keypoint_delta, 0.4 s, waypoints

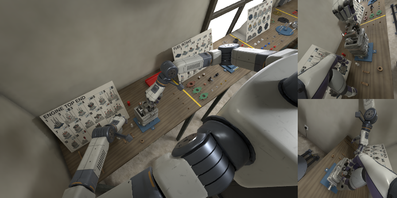R 31 722 429, 2 100 1, -76 2 -65, 13, tips 15 27 124, 15 66 125, 6 43 74, -10 40 66, -22 39 59. L -152 781 296, 0 100 0, -22 0 -98, 81, tips 15 2 124, 24 -95 125, 6 -95 125, -10 -40 66, -22 -39 59. Base. Camera 950, 0 84 54, 100 0 0

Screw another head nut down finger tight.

R500499501472500504521499490t500500500i500501500m500500499r499500499l501500499 L500500500499500495501500504t500500500m500500500r500500499l501501500 B500500500
